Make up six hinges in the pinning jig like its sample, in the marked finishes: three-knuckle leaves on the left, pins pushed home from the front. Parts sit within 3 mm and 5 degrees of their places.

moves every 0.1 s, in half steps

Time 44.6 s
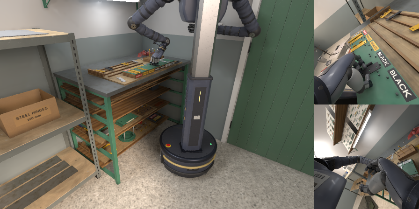C528 R576520638439491421421501561045t515517624i521577625m504577625r488578622l473580609e688526614 L498599628489599506560502580010t518470606i517435608m507456566r490458559l479459553e458515617

L500496500t500502500i500498500r500500499
L500494500t500504500i500496500
L500490500t499505500i499495500
L499480502t498511502i499490500m500500504r500501504l500501502
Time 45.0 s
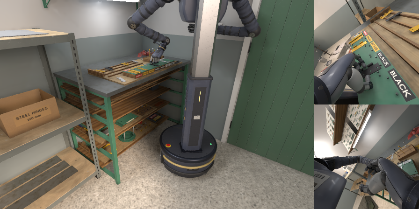C528 R576520638439491421421501561045t515517624i521577625m504577625r488578622l473580609e688526614 L498597628489599506560502580016t517474606i517430608m507456566r490458558l479459553e458515617

L497468503502496501500m500500506l500501504
L491466513507480501500t498507500m500500506
L483468525511462502500t500503499m500500504r500500502l500500503
L473468537514446502500m500500503r500500502
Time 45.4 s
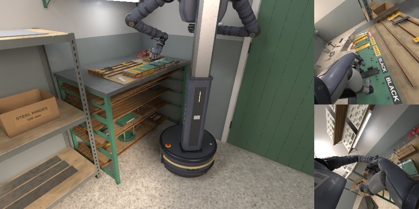C528 R576520638439491421421501561045t515517624i521577625m504577625r488578622l473580609e688526614 L495590632486599509542497591028t516483607i516423608m507456573r490459562l478460557e455510616

L463468548517436502500l500500502
L454468558516430503500r500500502
L449468561514428502500r500500502
L443468565513426503500
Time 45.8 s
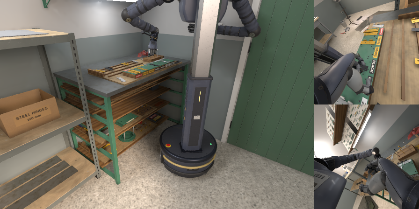C528 R576520638439491421421501561045t515517624i521577625m504577625r488578622l473580609e688526614 L484582645478597511489486599029t516483607i516423608m507456574r490459565l478460559e449502613

L436470567510426504500r500501502l501501501
L429474568506428502500
L424478569504428501500
L421484566503426503500
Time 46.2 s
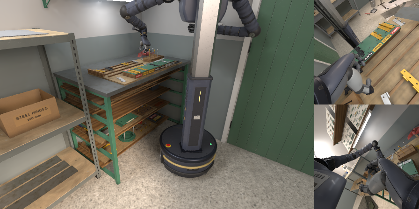C528 R576520638439491421421501561045t515517624i521577625m504577625r488578622l473580609e688526614 L468577660472596500438482576029t516483607i516423608m507456574r490460566l479461560e446497613

L416488562500426503500
L413494557499428502500
L411500550499428502500
L413508538500426503500
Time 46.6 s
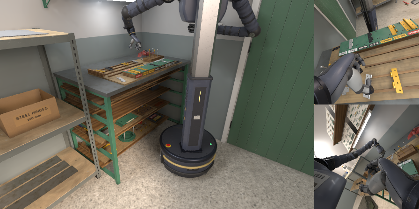C528 R576520638439491421421501561045t515517624i521577625m504577625r488578622l473580609e688526614 L448576671476596483407482531029t516483607i516423608m507456574r490460566l479461560e448498618

L415514527502426501500
L420522512503428500500
L429532496506428500500
L440540474510428498500
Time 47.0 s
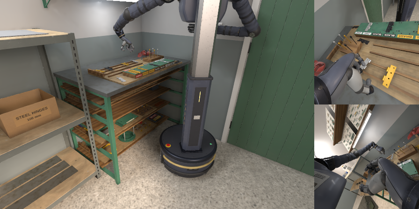C528 R576520638439491421421501561045t515517624i521577625m504577625r488578622l473580609e688526614 L432582672490597476405484474029t516483607i516423608m507456574r490460566l479461560e451501622

L450546457515430495500e482504436
L466546441521436494500
L480546435522444493500
L492544445519462493500
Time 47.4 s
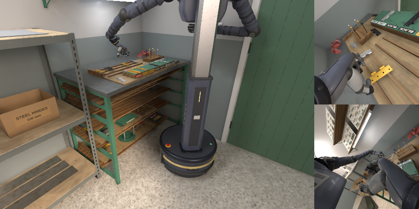C528 R576520638439491421421501561045t515517624i521577625m504577625r488578622l473580609e688526614 L426592660504599489426496433029t516483607i516423608m507456574r490460566l479461560e447502604

L499544465514478496500
L503530484507490498500
hold
hold
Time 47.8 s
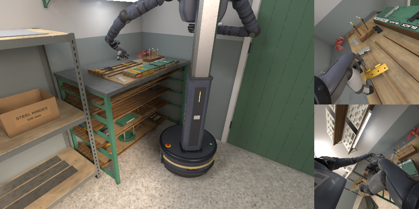C528 R576520638439491421421501561045t515517624i521577625m504577625r488578622l473580609e688526614 L427597658506600494431500428029t516483607i516423608m507456574r490460566l479461560e447504599

hold
L500500497
hold
L507512495t500495500i500505500
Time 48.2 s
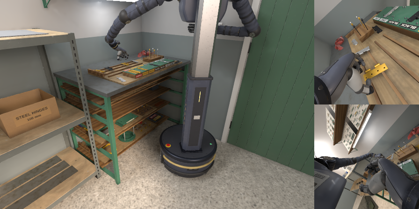C528 R576520638439491421421501561045t515517624i521577625m504577625r488578622l473580609e688526614 L427597657506600494431500428029t516483607i516423608m507456574r490460566l479461560e447504599

L518532486
L520542480i501505500
L511534488t501497500i501503500
L503522497i500502500
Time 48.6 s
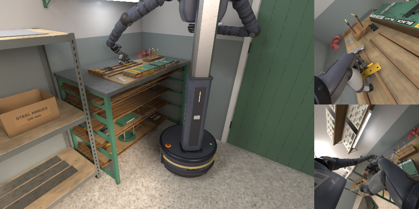C528 R576520638439491421421501561045t515517624i521577625m504577625r488578622l473580609e688526614 L430605655506600494431500428020t516478607i517429608m507456574r490460566l479461560e450508598

L502514501
L502508501t500502500i500501500
Lt500499499i501504499m500500499r500499499l500500499
L500500500t500500499i500501499m499500500l500499500
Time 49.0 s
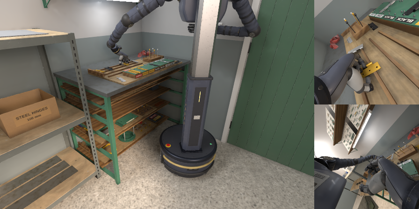C528 R576520638439491421421501561045t515517624i521577625m504577625r488578622l473580609e688526614 L430606655506600494431500428020t517478607i517431608m507456574r490460566l479461560e451510600

Lt500498500i500499500r499500500
Lm500500501
Lt500496501i500504501
L500500500t500495500l500501500
Lt501495500
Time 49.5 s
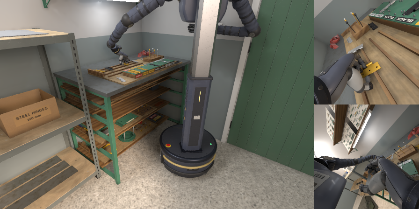C528 R576520638439491421421501561045t515517624i521577625m504577625r488578622l473580609e688526614 L430606655506600494431500428014t517474607i517434608m506456574r490460566l479461560e451510600

Li501506500
hold
Lt500502499i500502499
Lt500499498i501503497m500500498r500499498l501499498
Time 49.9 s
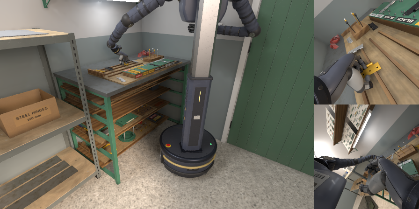C528 R576520638439491421421501561045t515517624i521577625m504577625r488578622l473580609e688526614 L430606655506600494431500428011t517473606i518437608m506456574r490460566l478461560e451510600

Lm500500497r501500497l501500497
Lt500496499i500503499m500500497
Lm500500497r500500497l501500497
Li500504499m500500497r500500497
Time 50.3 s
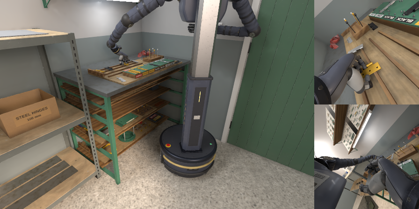C528 R576520638439491421421501561045t515517624i521577625m504577625r488578622l473580609e688526614 L430606654506600494431500428010t517472606i518436608m506456571r490460562l479461556e451510600

Lm500500497l500500498
Lm500500497r500500497l500500498
hold
Lm500500497l500499498
hold
Lm500499498r500499499l500499499
hold
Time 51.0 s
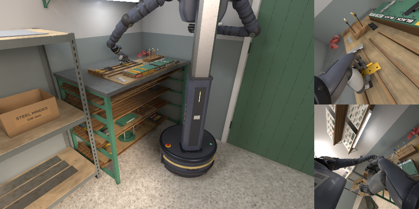C528 R576520638439491421421501561045t515517624i521577625m504577625r488578622l473580609e688526614 L430606655506600494431500428011t517471607i518436608m506455565r490459558l479460553e451510600

hold
L500498500t500497498i501506498r499499499l500499499
L500492500t500496498m500500499
L500484500r499499499
L502476501500504500500
